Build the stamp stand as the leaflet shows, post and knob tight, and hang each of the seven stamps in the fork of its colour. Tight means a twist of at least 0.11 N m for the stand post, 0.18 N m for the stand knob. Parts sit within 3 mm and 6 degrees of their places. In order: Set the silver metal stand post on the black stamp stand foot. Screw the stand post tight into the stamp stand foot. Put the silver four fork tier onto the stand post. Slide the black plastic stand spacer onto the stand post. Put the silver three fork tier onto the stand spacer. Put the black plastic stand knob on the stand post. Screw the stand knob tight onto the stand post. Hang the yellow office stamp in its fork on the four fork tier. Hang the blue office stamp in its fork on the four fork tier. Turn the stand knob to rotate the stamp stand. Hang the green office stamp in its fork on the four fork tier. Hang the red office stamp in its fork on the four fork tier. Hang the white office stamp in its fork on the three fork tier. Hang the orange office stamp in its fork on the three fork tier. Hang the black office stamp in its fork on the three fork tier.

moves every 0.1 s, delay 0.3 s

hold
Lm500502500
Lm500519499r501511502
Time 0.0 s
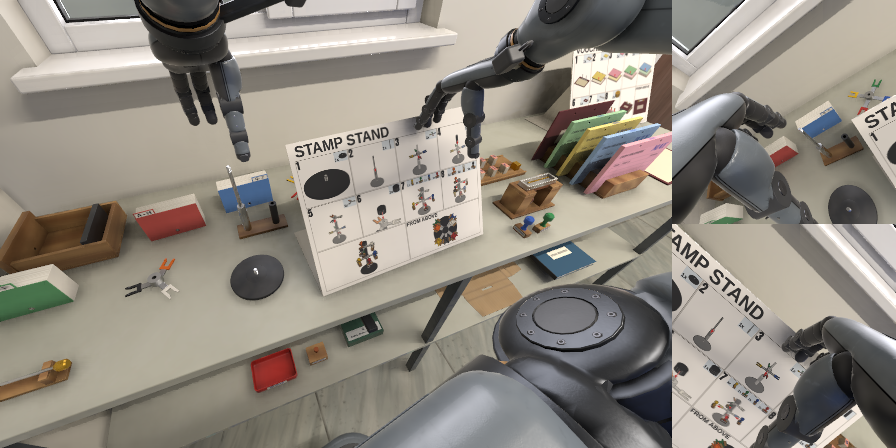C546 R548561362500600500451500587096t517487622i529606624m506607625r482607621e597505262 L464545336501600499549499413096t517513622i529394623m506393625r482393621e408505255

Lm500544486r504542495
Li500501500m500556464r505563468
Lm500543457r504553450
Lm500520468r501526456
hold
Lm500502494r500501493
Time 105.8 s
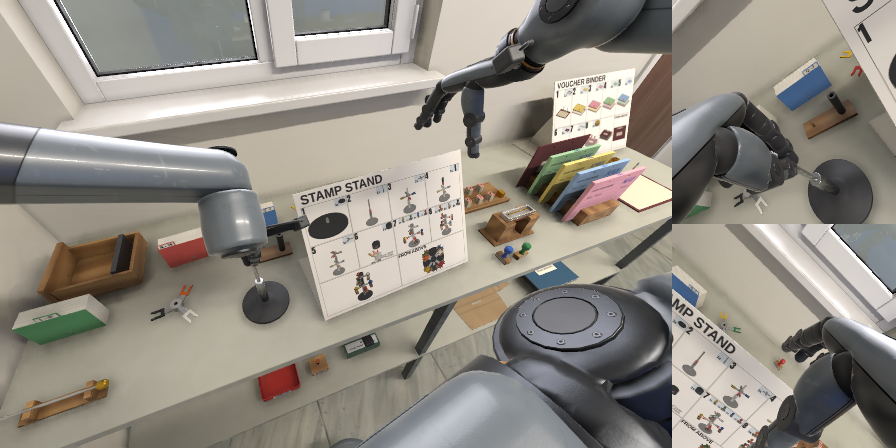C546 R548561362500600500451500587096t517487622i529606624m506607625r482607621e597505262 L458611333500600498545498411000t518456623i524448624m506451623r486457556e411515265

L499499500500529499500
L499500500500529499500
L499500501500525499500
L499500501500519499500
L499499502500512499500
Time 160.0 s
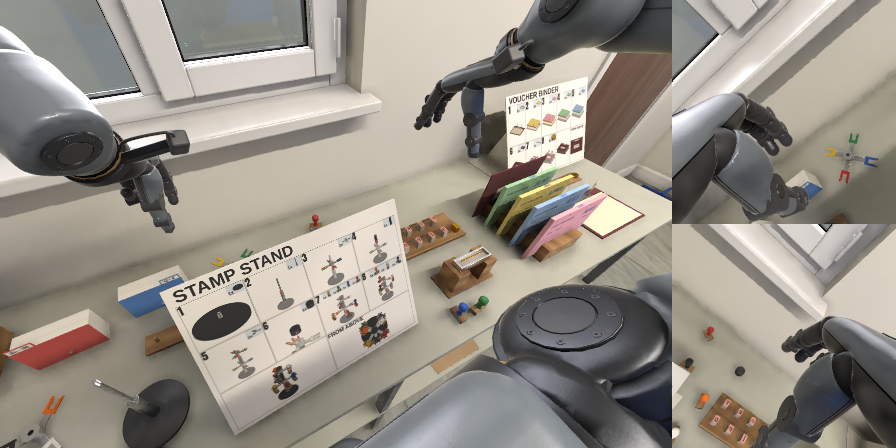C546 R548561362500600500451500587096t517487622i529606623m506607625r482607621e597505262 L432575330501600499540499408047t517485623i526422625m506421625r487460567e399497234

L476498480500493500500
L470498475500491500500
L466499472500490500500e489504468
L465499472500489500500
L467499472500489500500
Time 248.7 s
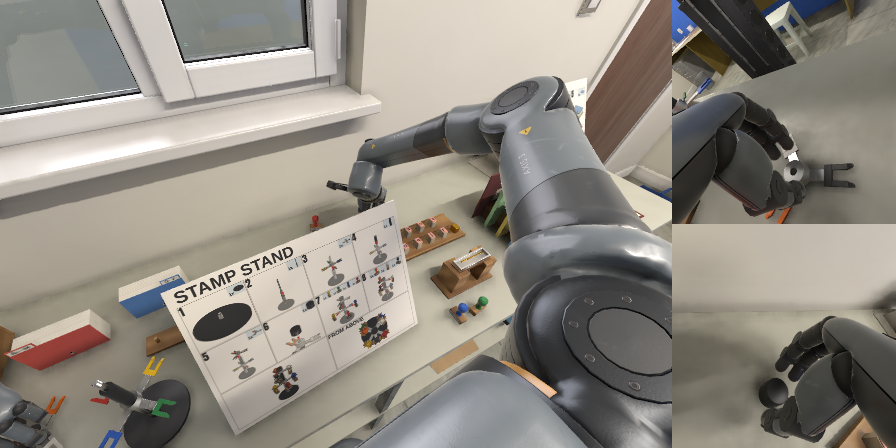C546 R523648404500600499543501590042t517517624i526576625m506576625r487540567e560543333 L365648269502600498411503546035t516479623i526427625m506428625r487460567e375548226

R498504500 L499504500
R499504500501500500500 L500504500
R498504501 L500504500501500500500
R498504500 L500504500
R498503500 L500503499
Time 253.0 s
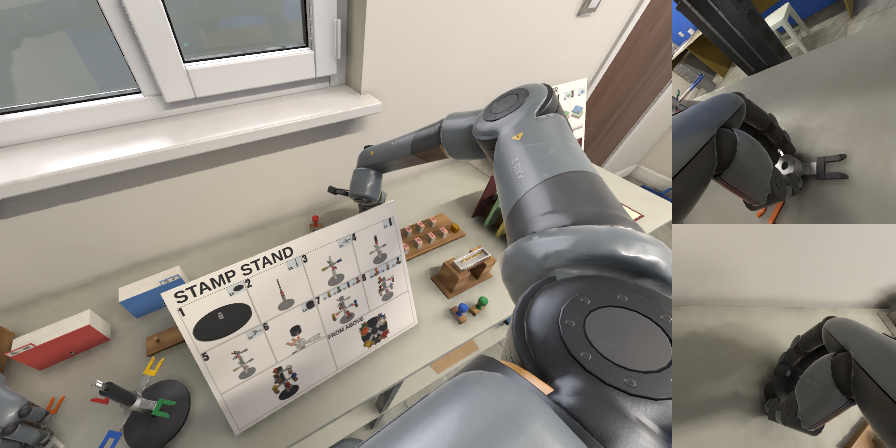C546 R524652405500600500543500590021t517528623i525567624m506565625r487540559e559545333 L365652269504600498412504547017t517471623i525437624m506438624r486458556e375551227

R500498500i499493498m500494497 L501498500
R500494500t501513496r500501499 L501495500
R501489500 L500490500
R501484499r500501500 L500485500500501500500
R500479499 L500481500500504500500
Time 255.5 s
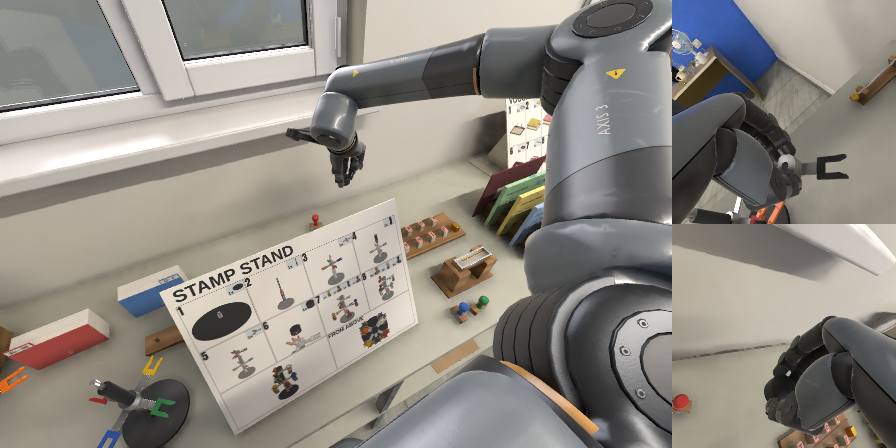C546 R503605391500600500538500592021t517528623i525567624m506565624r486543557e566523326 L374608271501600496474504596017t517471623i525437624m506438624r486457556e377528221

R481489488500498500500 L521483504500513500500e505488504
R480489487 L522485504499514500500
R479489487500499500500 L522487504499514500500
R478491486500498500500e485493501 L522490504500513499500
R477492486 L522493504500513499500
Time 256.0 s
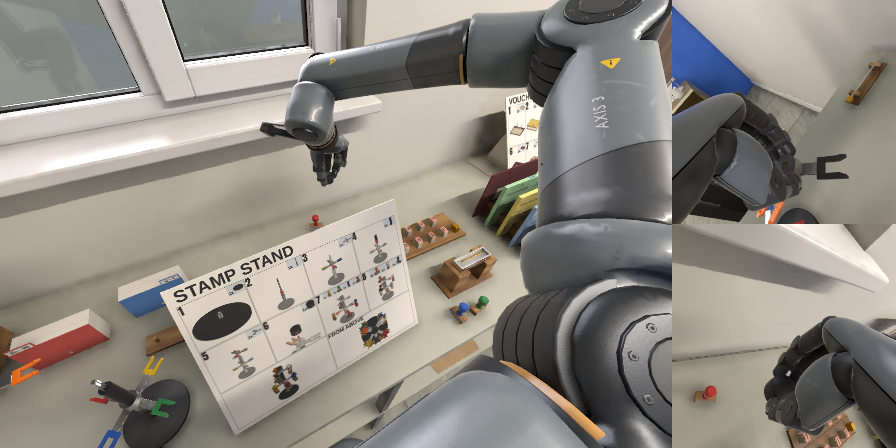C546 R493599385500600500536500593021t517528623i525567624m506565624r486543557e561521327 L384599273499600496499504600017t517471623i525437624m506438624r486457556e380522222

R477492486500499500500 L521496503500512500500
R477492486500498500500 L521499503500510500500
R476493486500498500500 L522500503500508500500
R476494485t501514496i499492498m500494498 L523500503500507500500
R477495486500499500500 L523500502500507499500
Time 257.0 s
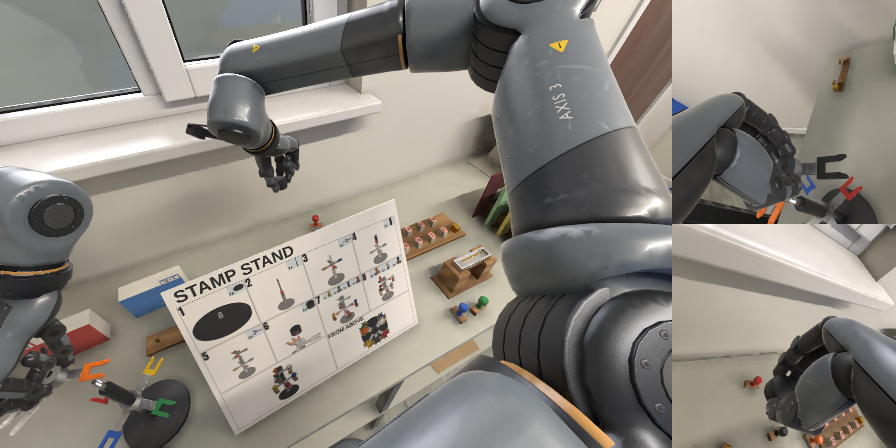C546 R468592370500600500530500595021t516528623i525567624m506565624r486543557e544516328 L409596277498600496537504593017t517471623i525437624m506438624r486457556e384517232

L507501499
R500500500 L503500499
hold
hold
hold
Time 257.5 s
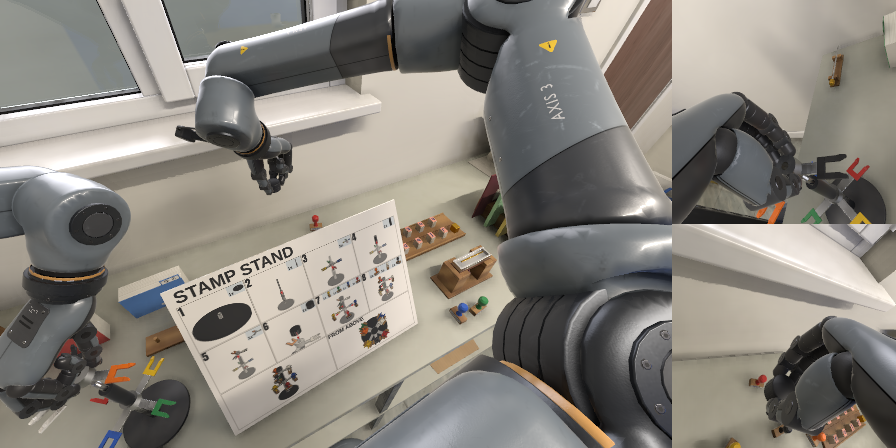C546 R465592368500600500530500595021t516528623i525567624m506565624r486543557e541516328 L415597277498600496544505590017t516471623i525437624m506438624r486457556e386516237

L500501500
L500502500
L500503500
L500503500
L500504500
L500505499
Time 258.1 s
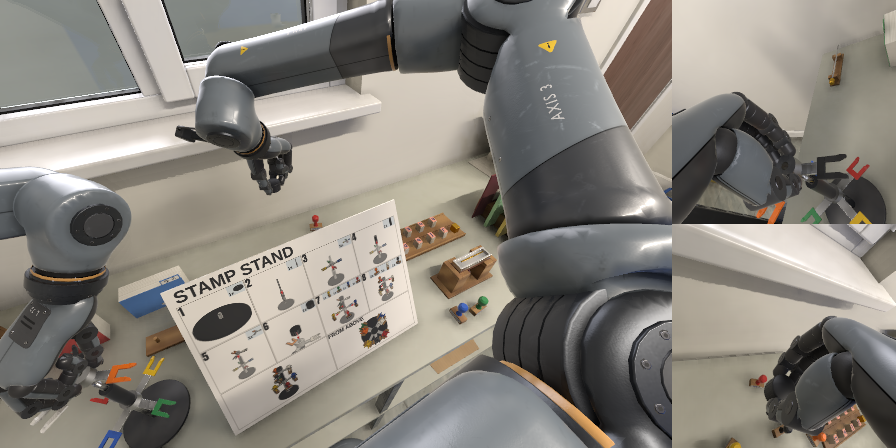C546 R465592368500600500530500595021t516528623i525567624m506565624r486543557e541516328 L415598277498600496544504590017t516471623i525437624m506438624r486457556e387516237

L500505499
L500504500
L500502500
L500502500
L500501499
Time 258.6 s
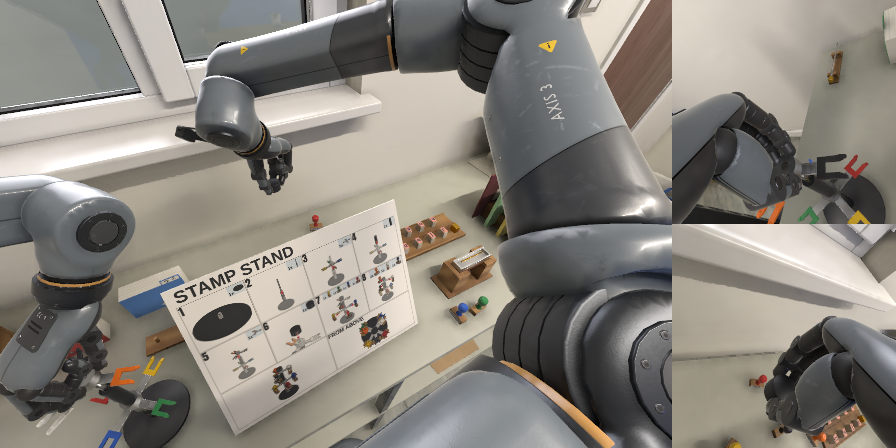C546 R465592368500600500530500595021t516528623i525567624m506565624r486543557e541516328 L415600277498600496544504590017t516471623i525437624m506438624r486457556e386517238

hold
hold
hold
L500500500
L500501500
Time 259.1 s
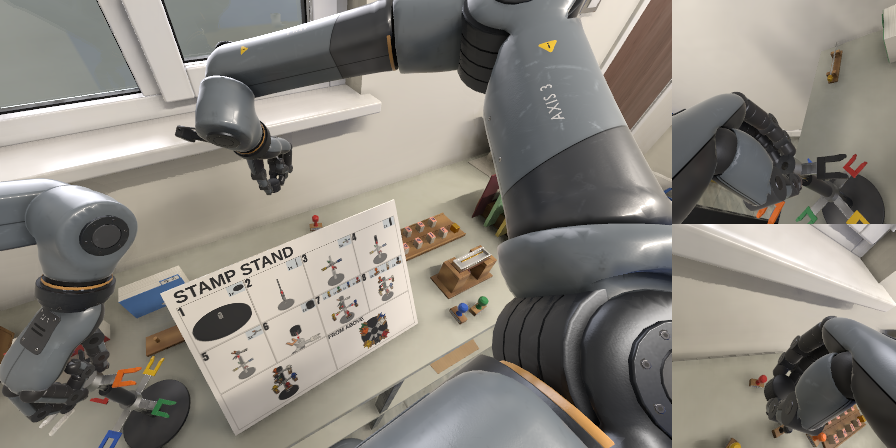C546 R465592368500600500530500595021t516528623i525567624m506565624r486543557e541516328 L415601277498600496544504590017t516471623i525437624m506438624r486457556e386518238

L501503500
L501503500
L500503500
L500503500
L500503500
L501502499
L501502499
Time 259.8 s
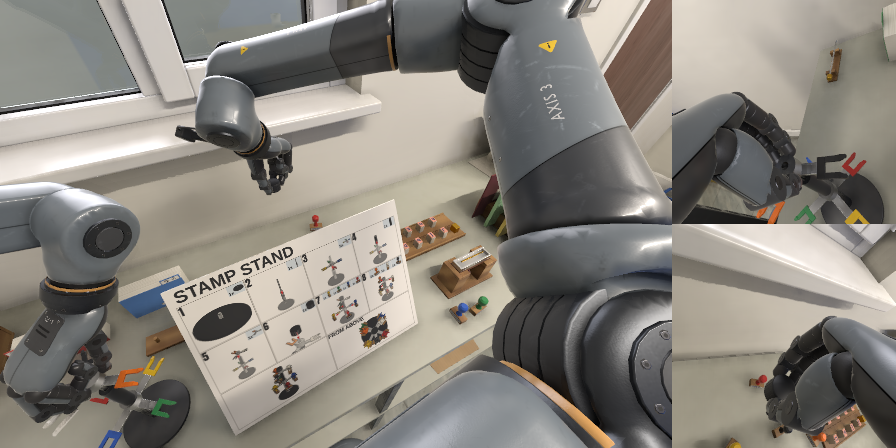C546 R465592368500600500530500595021t516528623i525567624m506565624r486543557e541516328 L415603277498600496544504590017t516471623i525437624m506438624r486457556e386518239

L500503500
L500503500
L501503500
L501503500i499508497m500505498
L500499500
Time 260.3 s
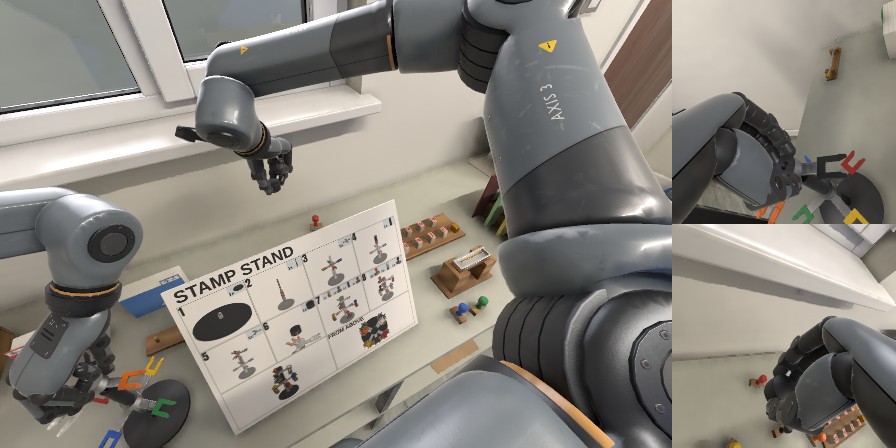C546 R465592368500600500530500595021t516528623i525567624m506565624r486543557e541516328 L415605277498600496544504590017t517471623i525437624m506438624r486457556e386519240

hold
hold
hold
hold
hold
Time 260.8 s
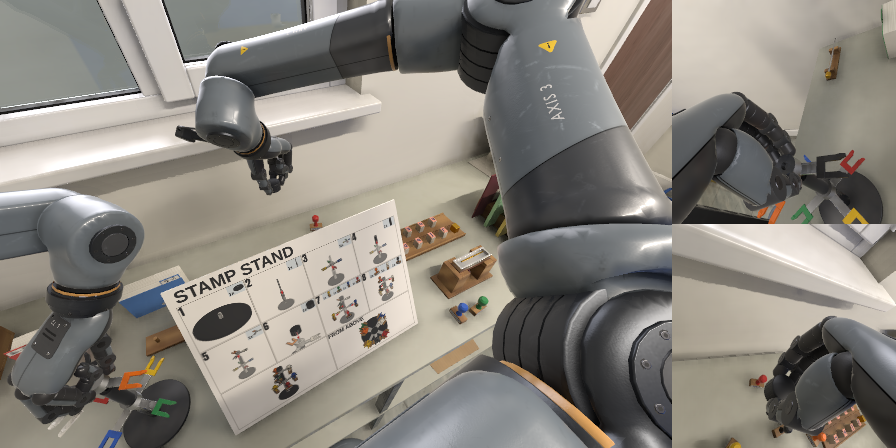C546 R465592368500600500530500595021t516528623i525567624m506565624r486543557e541516328 L415605277498600496544504590017t517471623i525437624m506438624r486457556e386519240

hold
L500501500
hold
L501501499
hold
L500501500
Rt502513496i499491497m500494498 L500499501
L501498499
hold
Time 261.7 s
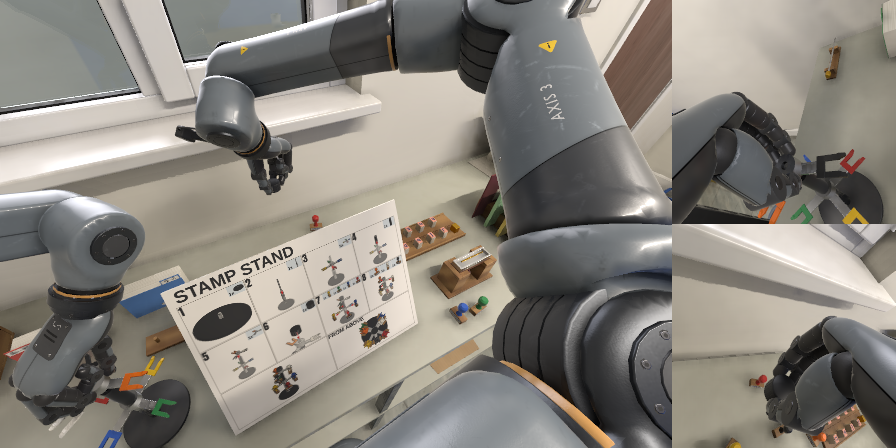C546 R465592368500600500530500595021t516528623i525567624m506565624r486543557e541516328 L415605277498600496544504590017t517471623i525437624m506438624r486457556e386520240

L501500499
L501501500
L501501500
L500501500
L500501500
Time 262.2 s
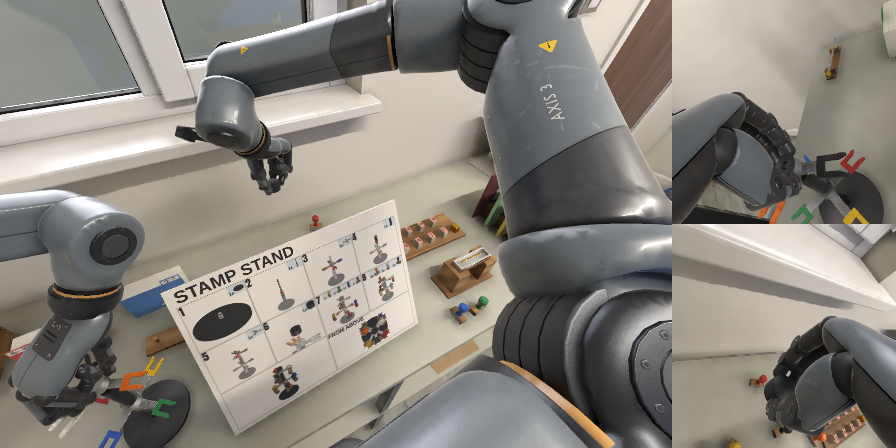C546 R465592368500600500530500595021t517528623i525566624m506565624r486543557e541516328 L416605277498600496544504590017t517471623i525437624m506438624r486457556e386520240

L501501500
hold
L501501500
L500501500
L500501500
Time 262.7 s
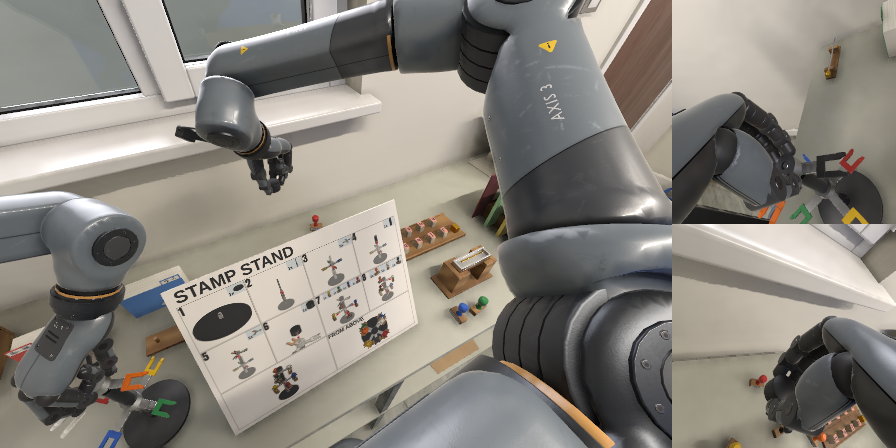C546 R465592368500600500530500595021t517528623i525566624m506565624r486543557e541516328 L415606277498600496544504590017t517471623i525437624m506438624r486457556e386520240

L500501500
L500501500
L500501500
L501501500
L501501499
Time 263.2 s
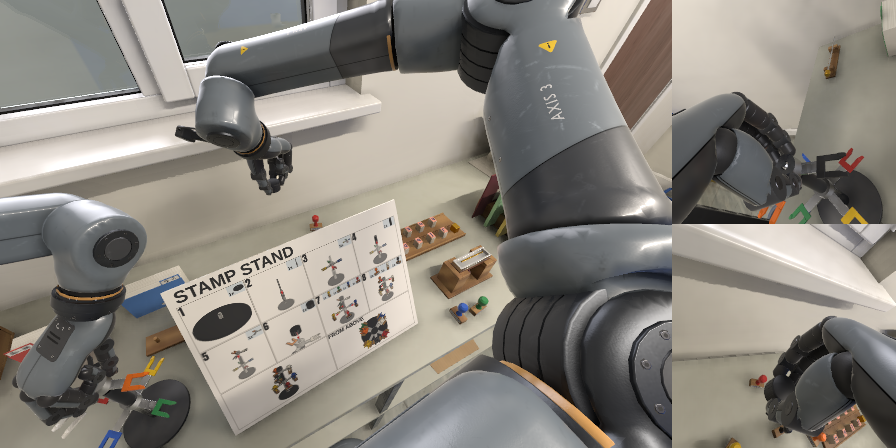C546 R465592368500600500530500595021t517528623i525566624m506565624r486543557e541516328 L415607277498600496544504590017t517471623i525437624m506438624r486457556e386520240

L500501499
L500501500
L501501500
L501501500
L500501500
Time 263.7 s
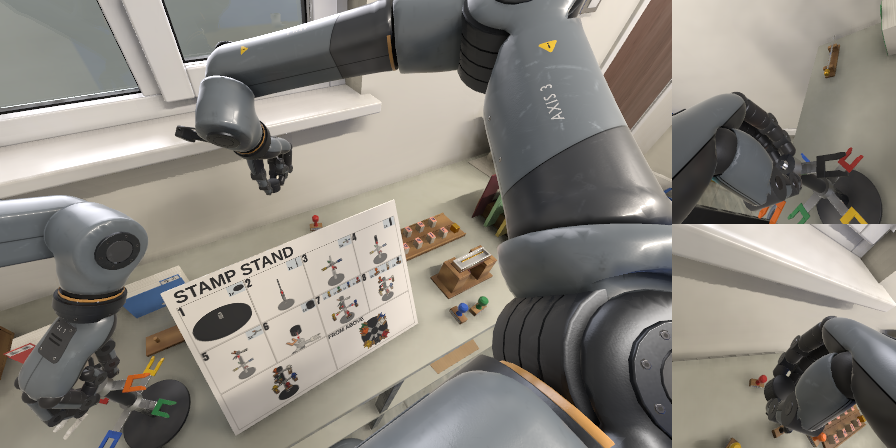C546 R465592368500600500530500595021t517528623i525566624m506565624r486543557e541516328 L415607277498600496544504590017t517471623i525437624m506438624r486457556e386521241

L500501500
hold
L500501500
hold
L501501500
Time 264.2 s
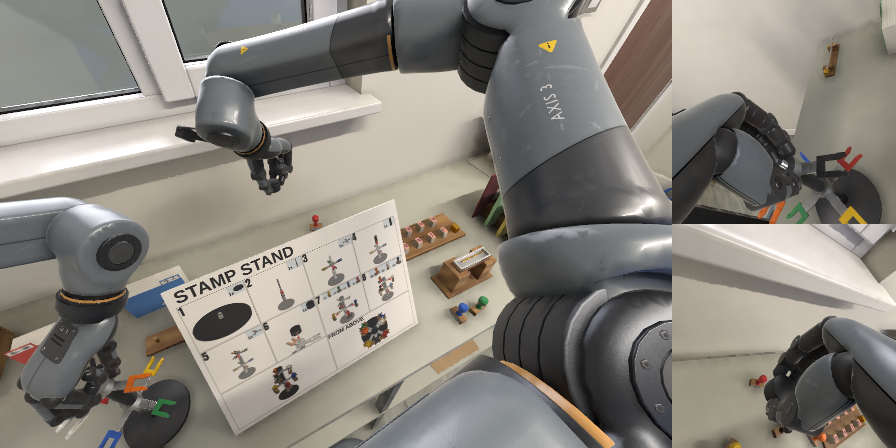C546 R465592368500600500530500595021t517528623i525566624m506565624r486543557e541516328 L415608277498600496544504590017t517471623i525437624m506438624r486457556e386521241

L501501499
L500501499
L500501500
L500501500
L500502500
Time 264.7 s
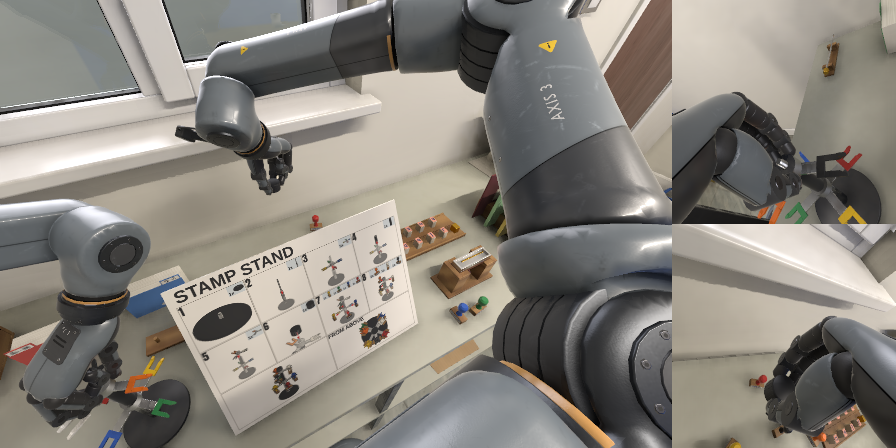C546 R465592368500600500530500595021t517528623i525566624m506565624r486543557e541516328 L415609277498600496544504590017t517471623i525437624m506438624r486457556e386521241

hold
L500502500
hold
hold
L500501500
L500500500
hold
L500500500
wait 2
Lt501487497i499507498m500504499
Lt500494498i500503499m500502499
Lt500501500i500499500m500500499
Lm500499500
Lt500502500i500499500m500498500
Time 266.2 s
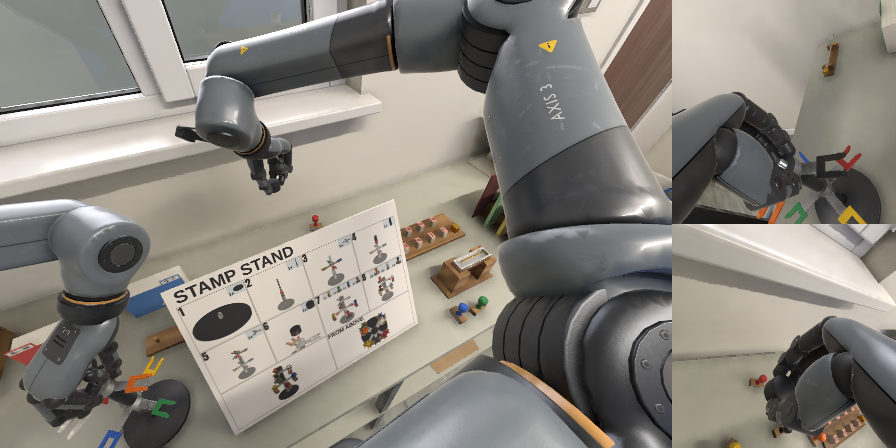C546 R465592368500600500530500595021t517528623i525566624m506565624r486543557e541516328 L415609277498600496544504590017t516471623i525437624m506438624r486457556e386521241

Lt500502500i500498500m500498500
Lt500504500i500496500m500496500
Lt500509500i501489500m500488500r500502504
Li501491500r500503506
Lr500502507
Lr500501506
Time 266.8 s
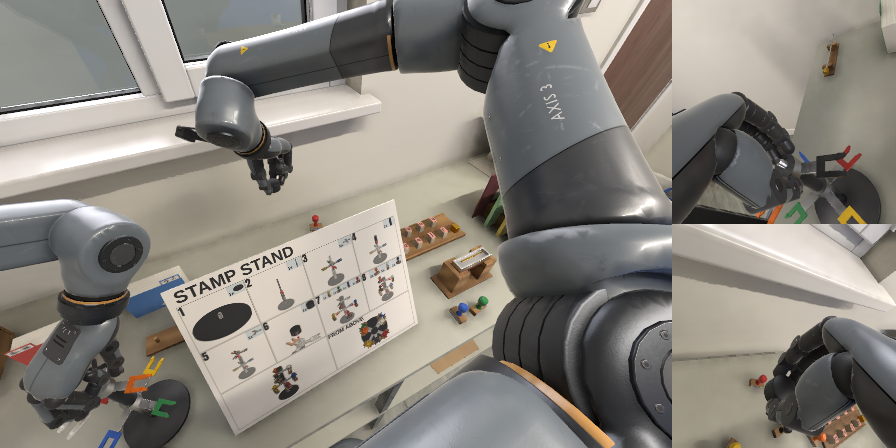C546 R465592368500600500530500595021t517528623i525566624m506565624r486543557e541516328 L415609277498600496544504590026t516475623i525432624m506434624r486457556e386521241

Lr500500504
Lr500500503
hold
hold
hold
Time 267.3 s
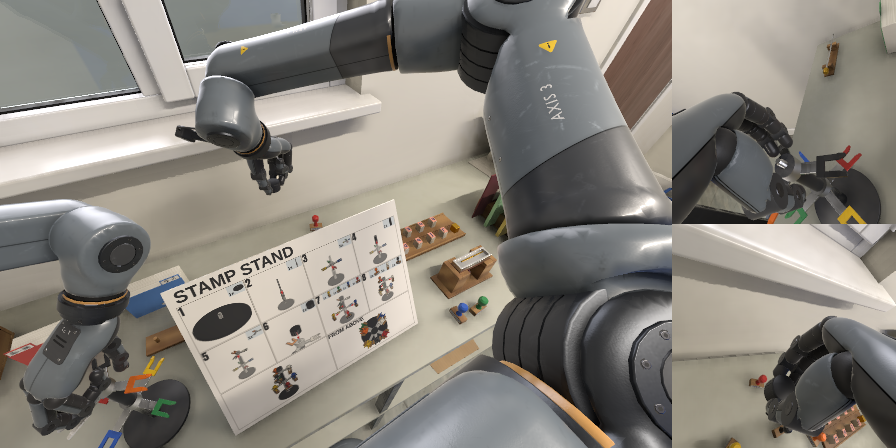C546 R465592368500600500530500595021t517528623i525566624m506565624r486543557e541516328 L415609277498600496544504590042t516482623i526424624m506424624r487460566e386522241

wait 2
L500496500
L500491500
L500485500
Rt503514497 L499481499
L498476498
L497473498
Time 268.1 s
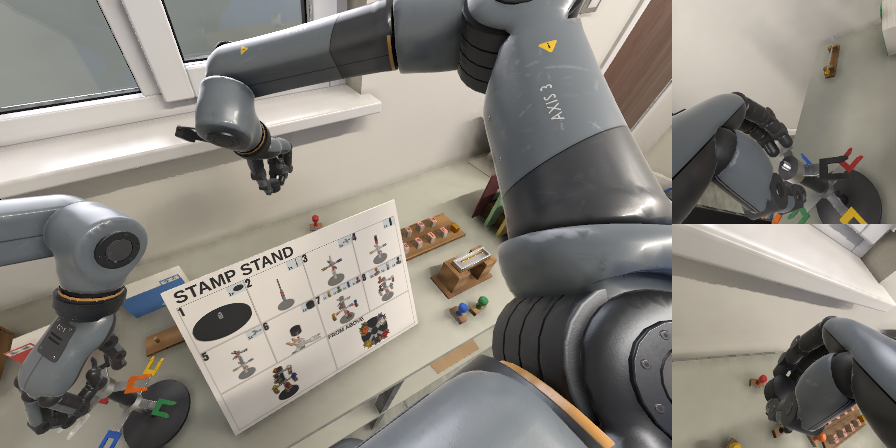C546 R465592368500600500530500595021t517528623i525566624m506565624r486543557e541516328 L415606277498600496544504590042t516482623i526424624m506424624r487460567e386521241

L494478496500498500500
L489485493501496500500
L483489490501495499500
R499500499 L478491487501494499500
R495499496500498500500 L473493484501494500500
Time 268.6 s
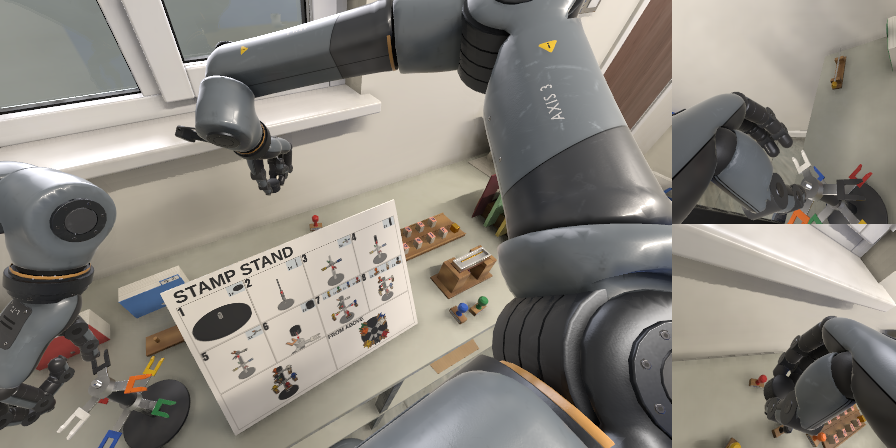C546 R465592368500600500530500595021t518528623i525566624m506564624r486543557e541516328 L413594276498600497542504591042t516482623i526424624m506424624r487460567e385516234

R491498493500496500500 L471494483501494500500e495500468
R485498488500494500500 L471496483501494500500
R481498484500492500500 L472497484502494500500
R476498480500490500500 L474499485501494500500
R473497478500489500500t500514496m500495499 L475500485500493500500
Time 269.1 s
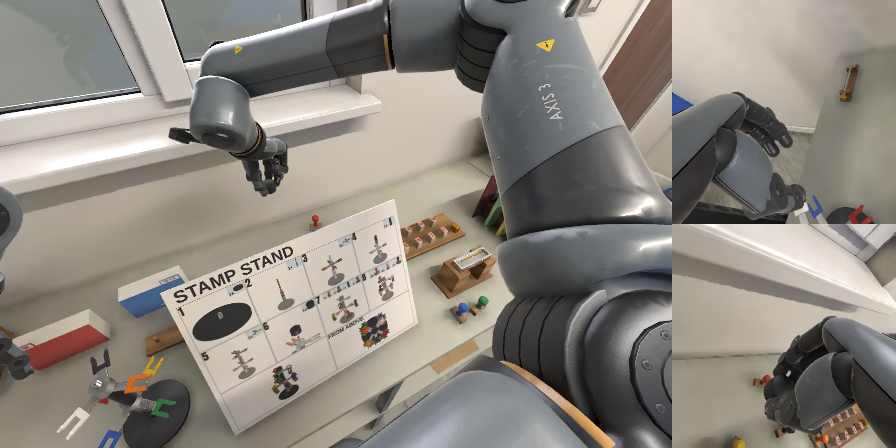C546 R462591366500600500526500596021t518528623i525566624m506564624r486543557e540516328 L399590268500600499531501595042t516482623i526424624m506424624r487460567e381516218

R473497477500488500500 L475500485500492500500
R474498477500488500500 L475500486500492501500
R475498477500488501500 L476500486499493501500
R476497477500488501500 L476500485499493500500
R477498477500488500500 L476500485500492500500
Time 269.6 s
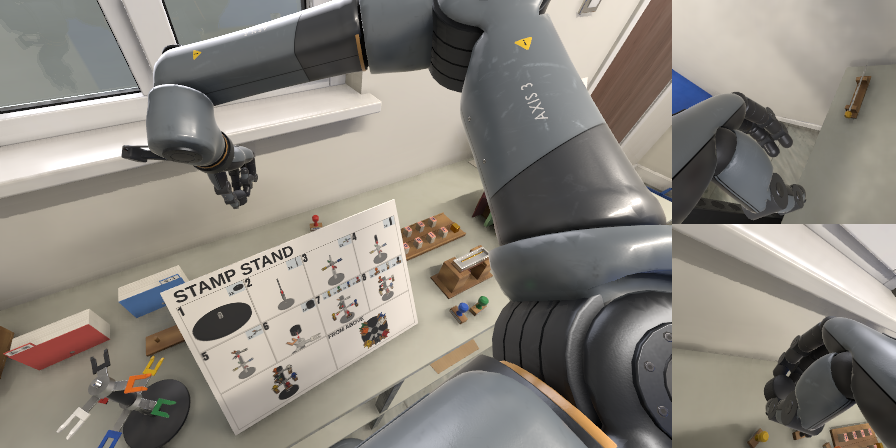C546 R449590355501600500506500600021t516528623i525566624m506565625r486543557e533515327 L385589260500600501518499598042t516482623i526424624m506424624r487460567e380520204

R478498478500488500500 L475501485500492501500
R478499479500488500500e487497496 L475501485500492501500
R479500479500488500500 L476501485500493500500
R481500480500487501500 L479502487500494500500
R482500480500486501500 L483502489500495501500
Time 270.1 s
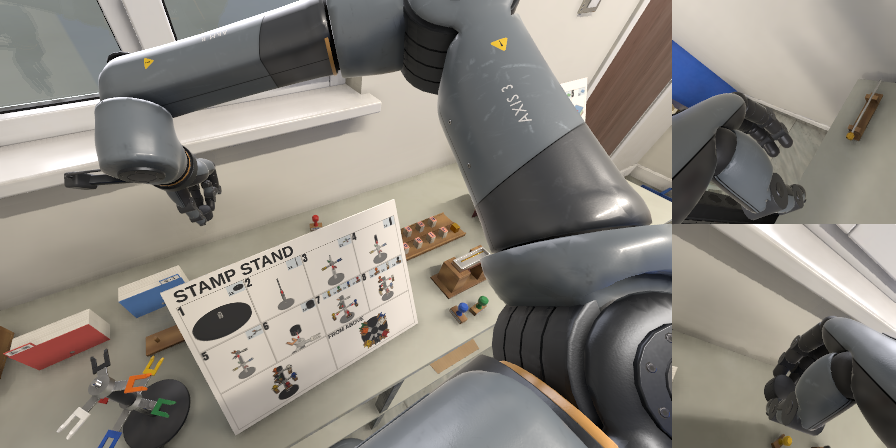C546 R435589343500600500483500599021t516528623i525566624m506565625r486543557e526515326 L371590252500600500504500600042t516482623i526424624m506424624r487460567e380523195

R483500479499486500500 L488500492500496501500
R483500478499485500500 L492500495500497500500
R483500479500485500500 L495500497
R484501479500485501500t503514497m500494498
R486501478500485501500
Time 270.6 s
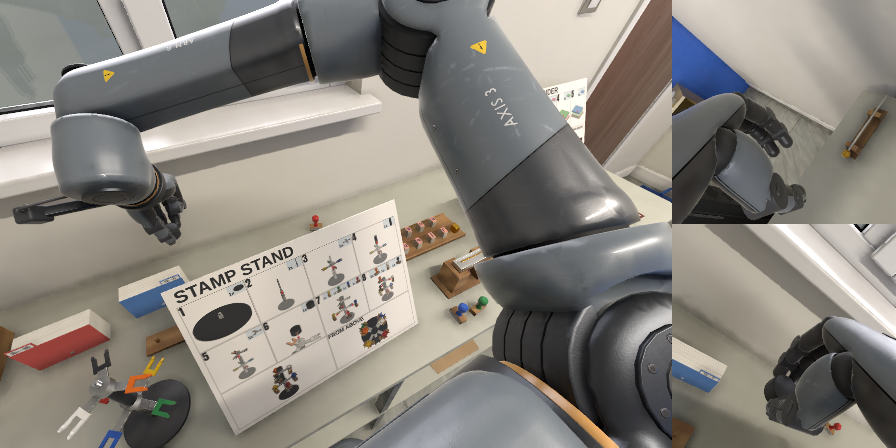C546 R425589331500600500459500591021t516528623i525566624m506565625r486543557e520515325 L361590246500600501494499600042t516482623i526424624m506424624r487460567e380525190

R487501478500485500500
R488501478500486500500
R488500478499486500500
R490501479499485500500
R492502480500485501500
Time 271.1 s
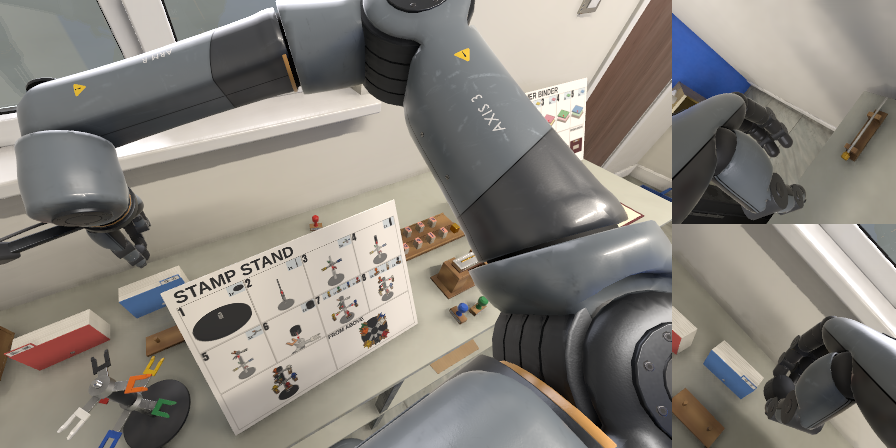C546 R416590319500600501434500576021t517528624i525566624m506565625r486543557e516517324 L360590245500600501493499600042t516482623i526424624m506424624r487460567e380525190

R493501480500485501500
R494501480500485500500
R495501481500485500500
R496502480499485500500
R497502480499486500500
